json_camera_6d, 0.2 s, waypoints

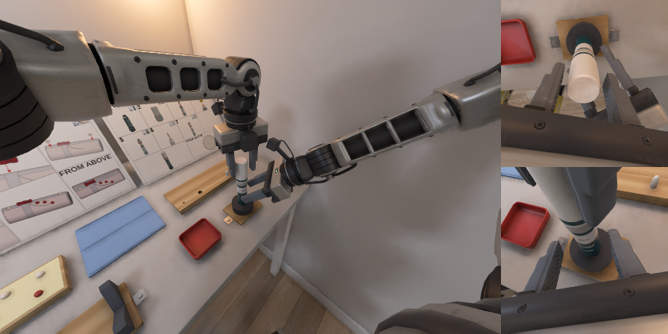R -4 66 470, -77 38 51, 21 -60 77, 54. L -20 3 428, 0 79 62, 88 -29 38, 46. Base. Head -20 38. Camera 429, 0 -79 -62
{"right": {"position": [-0.004, 0.066, 0.470], "rotation": [-0.600, -0.703, -0.381, 0.212, -0.600, 0.772], "gripper": 0.054}, "left": {"position": [-0.020, 0.003, 0.428], "rotation": [-0.479, -0.543, 0.690, 0.878, -0.293, 0.379], "gripper": 0.046}, "base": [0.000, 0.000, 0.000], "head": [-0.350, 0.662]}

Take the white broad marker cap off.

{"right": {"position": [-0.017, 0.073, 0.480], "rotation": [-0.606, -0.683, -0.406, 0.161, -0.606, 0.779], "gripper": 0.044}, "left": {"position": [-0.020, 0.006, 0.430], "rotation": [-0.479, -0.542, 0.690, 0.878, -0.294, 0.378], "gripper": 0.046}, "base": [0.000, 0.000, 0.000], "head": [-0.350, 0.662]}
